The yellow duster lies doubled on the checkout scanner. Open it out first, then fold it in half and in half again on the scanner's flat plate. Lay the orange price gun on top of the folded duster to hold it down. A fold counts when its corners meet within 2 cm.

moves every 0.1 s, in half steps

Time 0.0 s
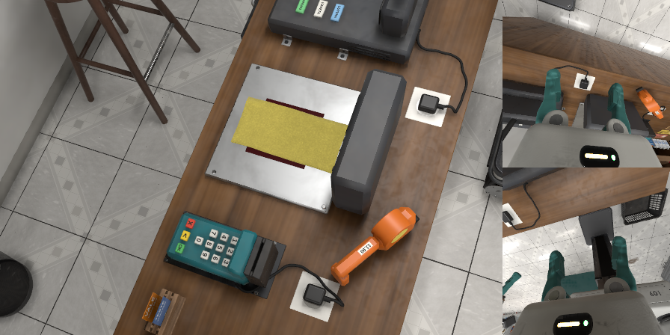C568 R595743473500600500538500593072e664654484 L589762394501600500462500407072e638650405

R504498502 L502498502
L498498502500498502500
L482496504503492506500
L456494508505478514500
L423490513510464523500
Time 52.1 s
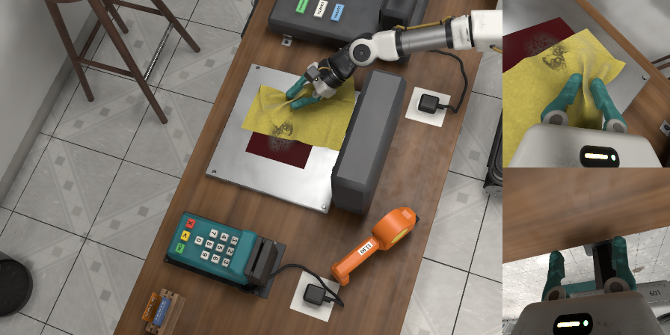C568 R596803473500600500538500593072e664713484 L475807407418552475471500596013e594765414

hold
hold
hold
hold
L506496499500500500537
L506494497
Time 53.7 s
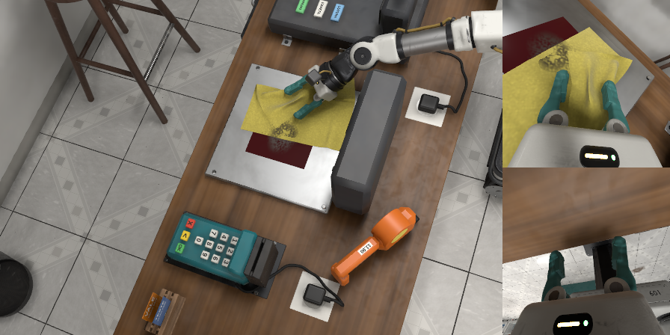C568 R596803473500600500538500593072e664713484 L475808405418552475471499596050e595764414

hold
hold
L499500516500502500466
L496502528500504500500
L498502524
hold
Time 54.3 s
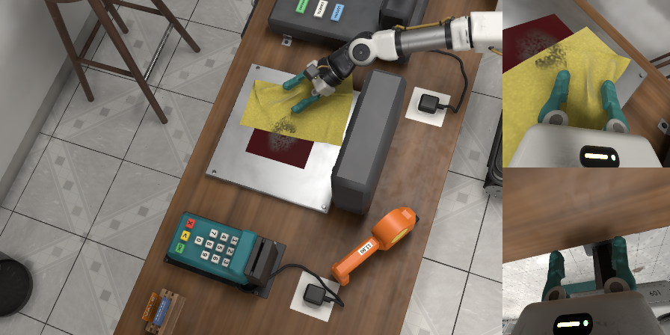C568 R596803473500600500538500593072e664713484 L474808409418552477472499596038e594768415

hold
L504502500498500498500
hold
hold
hold
L504496502
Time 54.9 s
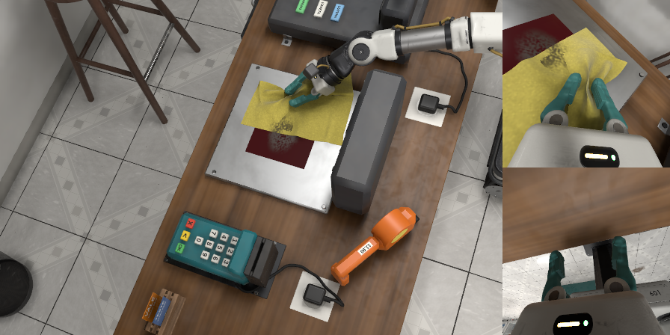C568 R596803473500600500538500593072e664713484 L474808409418552477472500596016e594769415

L504492500
L504492500
hold
hold
hold
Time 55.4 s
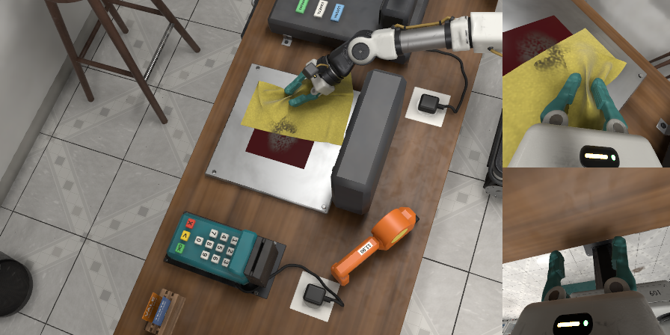C568 R596803473500600500538500593072e664713484 L474807409418553477472500596016e594768415

hold
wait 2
L504496502500500500492
L504498502500500500492
L506500501500500500492
L506502501
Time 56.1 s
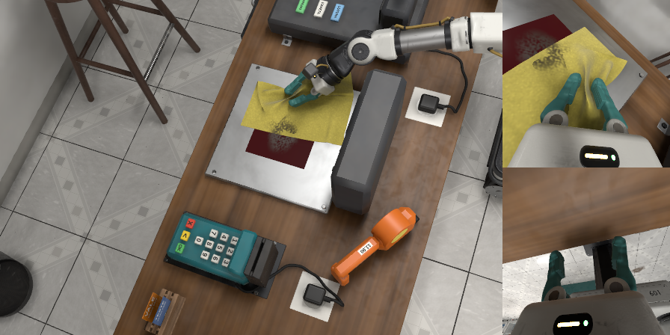C568 R596803473500600500538500593072e664713484 L474807409418553477472500596014e594769415

hold
L504500500500500500495
L504498500
hold
hold
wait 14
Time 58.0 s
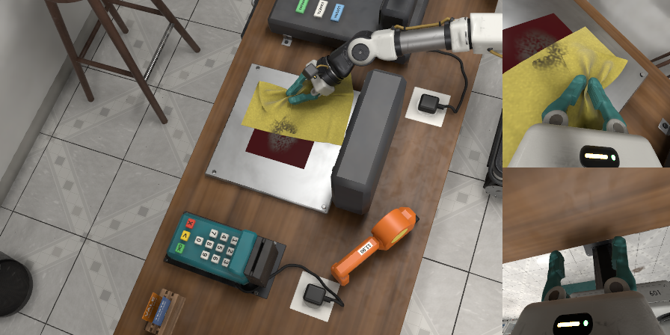C568 R596803473500600500538500593072e664713484 L474808409418553477472500596002e594769415

L504490504500502500500
L504482506500504500500
L505474508500506498500
L505470508500508496500
L505470508500508496500
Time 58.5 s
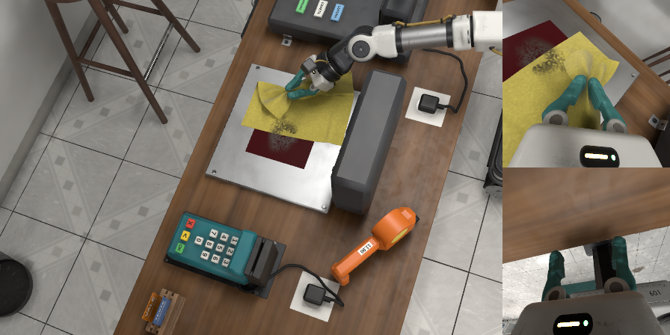C568 R596803473500600500538500593072e664713484 L474803410418554480477500597002e594767414

L504476506
L504486504
L504494502500502500500
hold
hold
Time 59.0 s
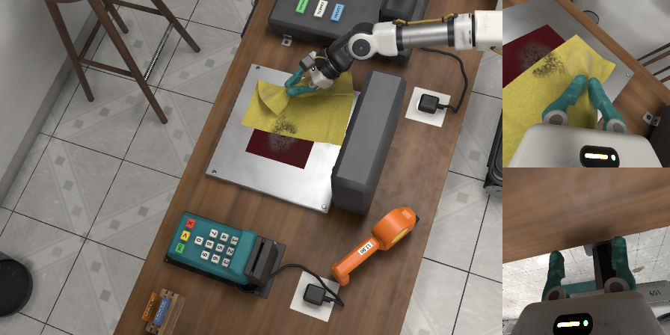C568 R596803473500600500538500593072e664713484 L474801411418555482479501598002e594765414

hold
hold
hold
hold
hold
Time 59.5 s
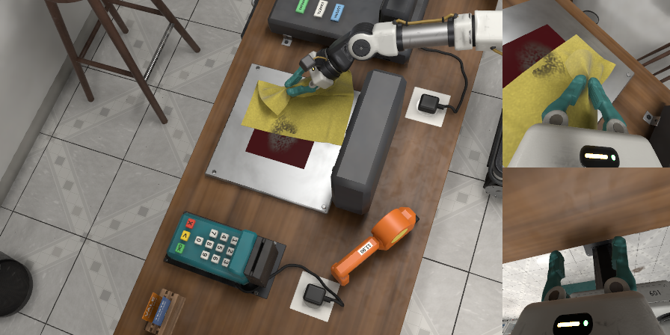C568 R596803473500600500538500593072e664713484 L474801411418555482479501598002e594765413

hold
hold
hold
hold
hold
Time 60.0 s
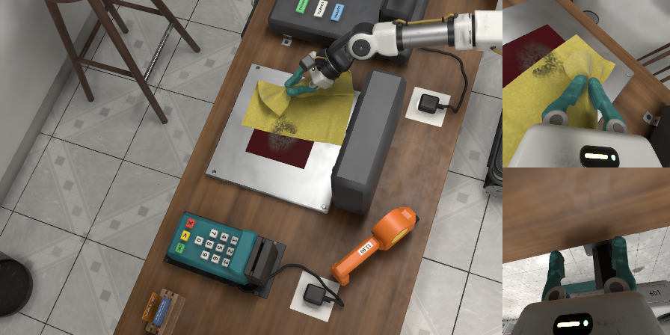C568 R596803473500600500538500593072e664713484 L474801411418555482479501598002e594765413

hold
hold
hold
hold
hold
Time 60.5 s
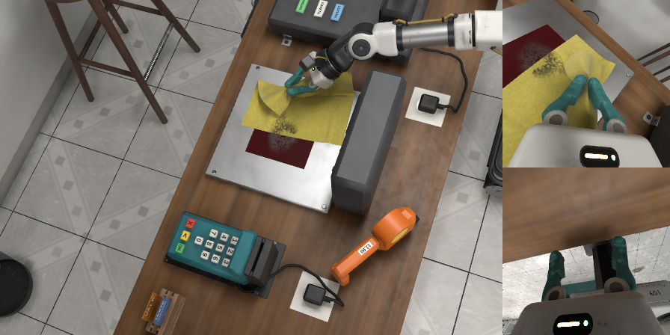C568 R596803473500600500538500593072e664713484 L474801411418555482479501598002e594765413

hold
hold
hold
hold
hold
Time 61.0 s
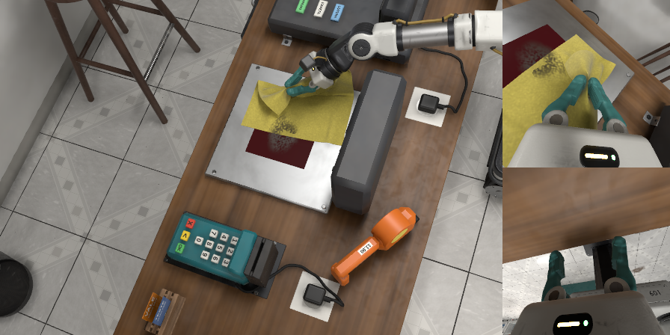C568 R596803473500600500538500593072e664713484 L474801411418555482479501598002e594765413

hold
hold
hold
hold
hold
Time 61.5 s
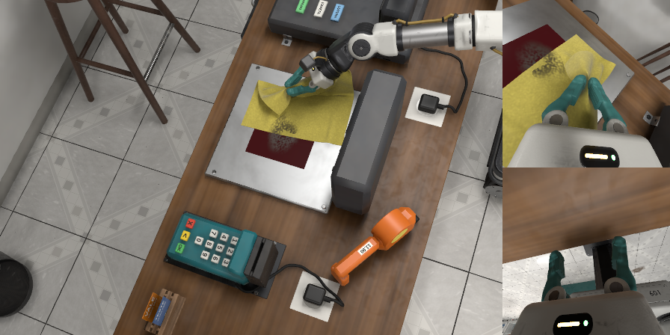C568 R596803473500600500538500593072e664713484 L474801411418555482479501598002e594765413

hold
hold
hold
hold
hold
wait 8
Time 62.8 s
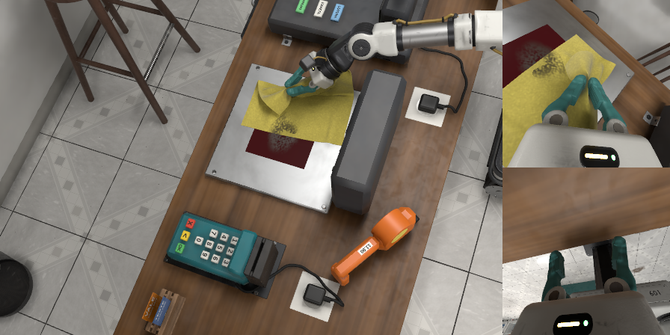C568 R596803473500600500538500593072e664713484 L474801411418555482479501598002e594765413

hold
hold
hold
hold
hold
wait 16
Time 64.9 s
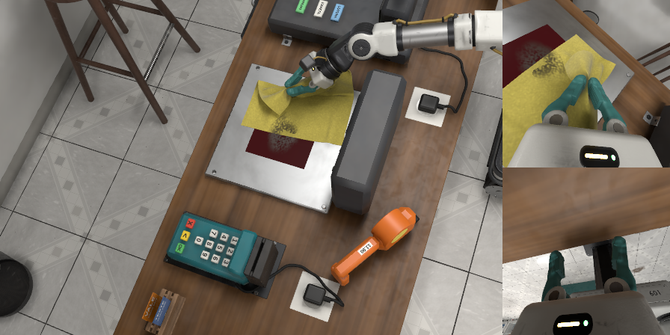C568 R596803473500600500538500593072e664713484 L474801411418555482479501598002e594765413

hold
hold
hold
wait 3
L504490506496506498500
L505482510492512497500
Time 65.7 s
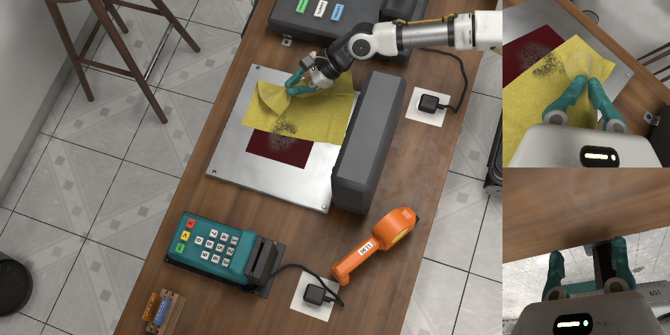C568 R596803473500600500538500593072e664713484 L474801411418555483480502598002e594765413

L505472516486520497500
L506466522484526495500
L504466528484530495500
L505470530484532497500
L505474532484534499500
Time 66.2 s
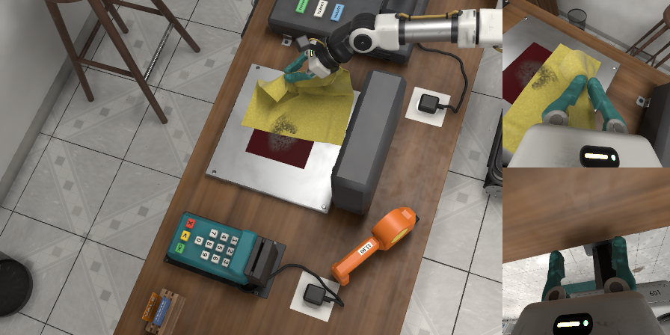C568 R596803473500600500538500593072e664713484 L474794417417556493502516599002e595761412

L505476534486534499500
L505486538488534501500
L505494538486536503500
L503502538486536505500
L505506538488534505500
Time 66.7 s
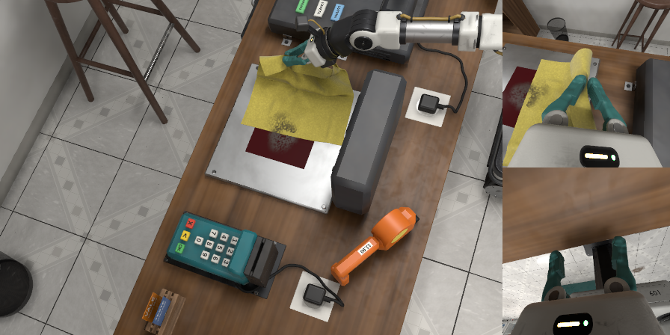C568 R596803473500600500538500593072e664713484 L474791426417555511531528591002e595761410

L505514538489534507500
L507520540489536509500
L507526540491534509500
L507530536491532511500
L509534529493526511500
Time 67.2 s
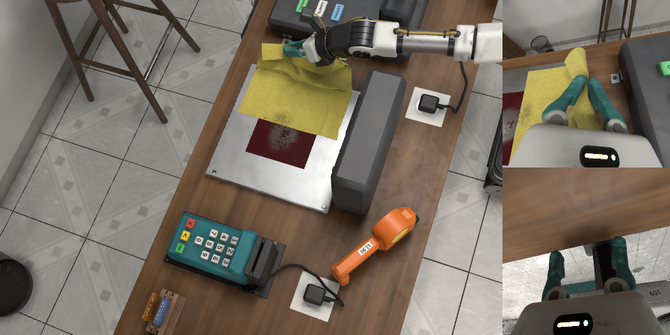C568 R596803473500600500538500593072e664713484 L474797435420551530553539575002e594768410

L508536521493522511500
L508530517495516508500
L507522511497510506500
L507508507498506502500
hold
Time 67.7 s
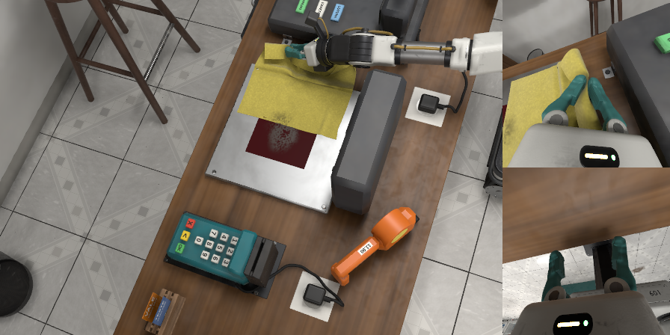C568 R596803473500600500538500593072e664713484 L475804439421548538559546566002e594773410

L506496501
hold
hold
hold
hold
hold
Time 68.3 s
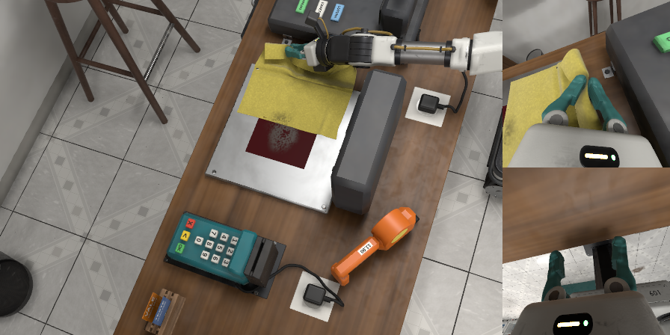C568 R596803473500600500538500593072e664713484 L475804439421548538560546566002e594773410

hold
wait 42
L506502503
L508506505502500498500
L508508503502502498500
L510508503502502498500
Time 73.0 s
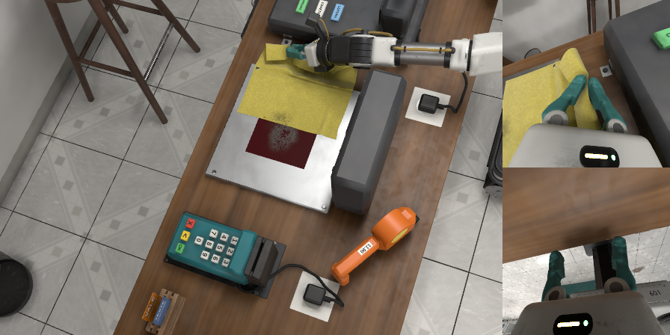C568 R596803473500600500538500593072e664713484 L475806439422549539561544566002e594774410

L508504503
hold
hold
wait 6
L504496502500500500516
hold
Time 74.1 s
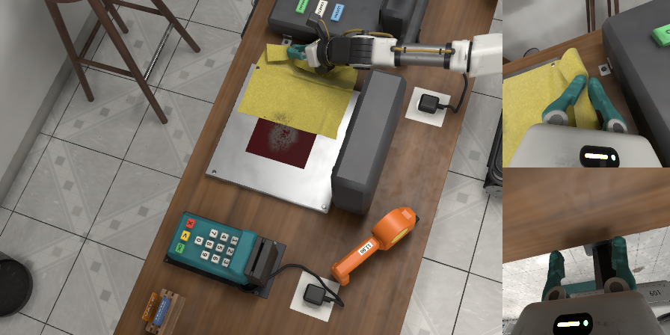C568 R596803473500600500538500593072e664713484 L476807440422549539561544566002e594774409

L506494501
L506490501
L506478499502498498500
L508466497505496494500
L510456495507492489500
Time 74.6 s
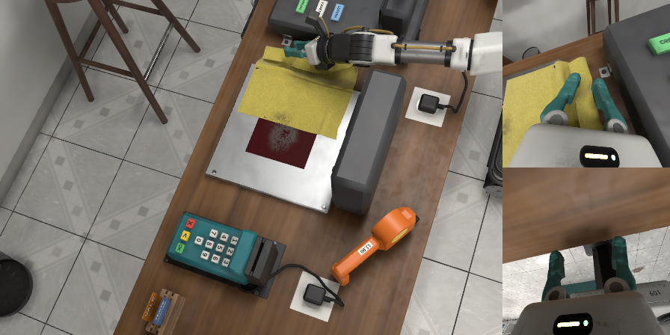C568 R596803473500600500538500593072e664713484 L476803439423550539561541568018e594771408

L511460491507486487500
L509470483509478487500
L506484477511472487500
L506492473513468487500
L506494473513468487500
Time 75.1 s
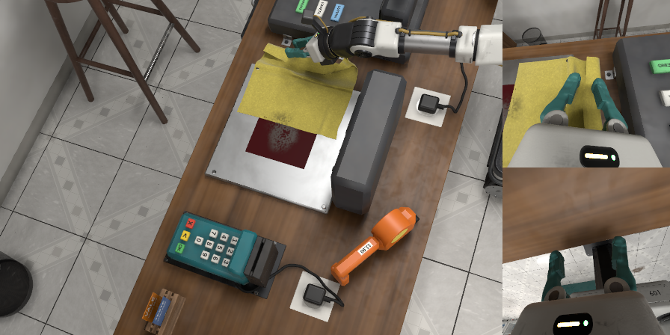C568 R596803473500600500538500593072e664713484 L477797435422555529550528582018e595763406

L506494471513468487500
L506492471511466487500
L506494471511466487500
L506496473511466487500
L506502471511466491500
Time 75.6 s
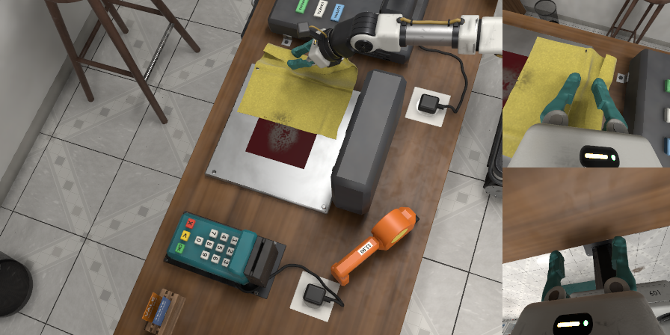C568 R596803473500600500538500593072e664713484 L477797427423562513527513595018e595760409

L505508467509466493500
L507512467508464495500
L507516469508464497500
L507520469508466501500
L506524471508470503500
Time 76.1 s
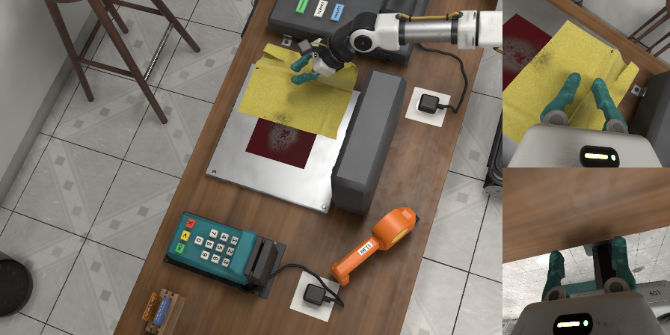C568 R596803473500600500538500593072e664713484 L478801419424565495497504600018e595760411

L504524478506476505500
L505520488503484508500
L506512496501492506500
hold
hold
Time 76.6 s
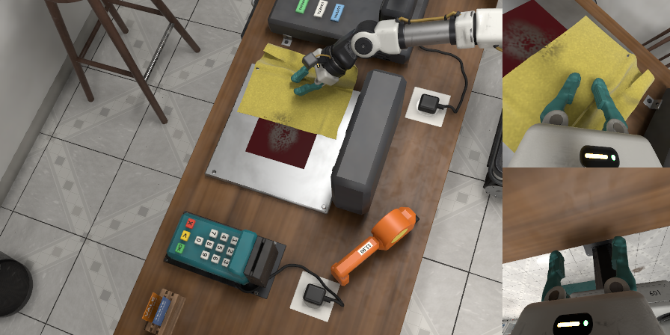C568 R596803473500600500538500593072e664713484 L478806416422562487484501599018e595760412

hold
L508498497500490502505
L512500495498478504500
L515500493499468506500
L515500493497466506500
L514502495499474506500
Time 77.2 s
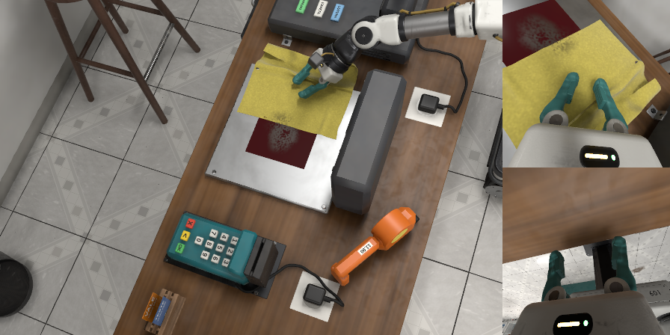C568 R596803473500600500538500593072e664713484 L480806414424559473466500594023e596760417

L510506497498484504500
L508508499498492502500
L506506499
L505506494500498500503
L505506488500498500503
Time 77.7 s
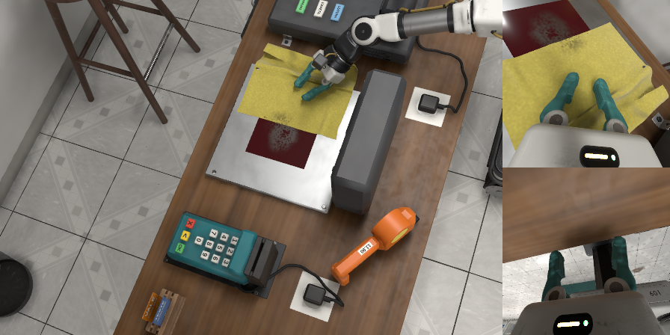C568 R596803473500600500538500593072e664713484 L481808413425557466459500591023e596761419

L504502478498498500495
L503502470498498500490
L505502465500496500490
L505502467500496500500
L505502469498498500505
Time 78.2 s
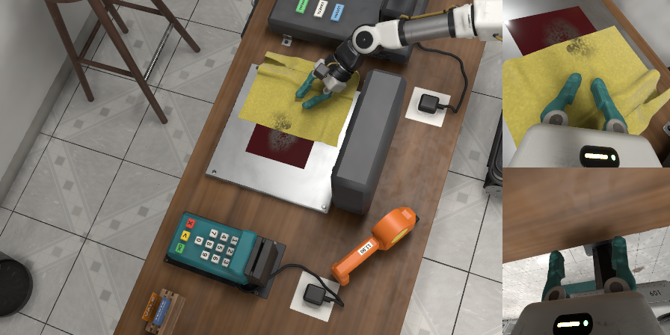C568 R596803473500600500538500593072e664713484 L481808406426556464457500590015e596760416

L505502467498498502500
L505500467
L503500470500496500497
L502496480500498500490
L505488490498500500490
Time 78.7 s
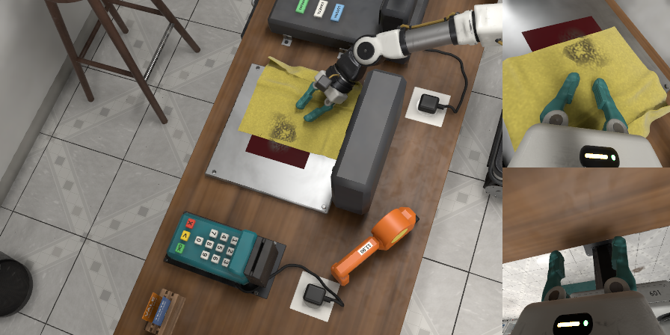C568 R596803473500600500538500593072e664713484 L481808399426555463455500589020e596758414

L506480499498504500490
L506474505500506500514
L506480505500504500510
hold
L502496502
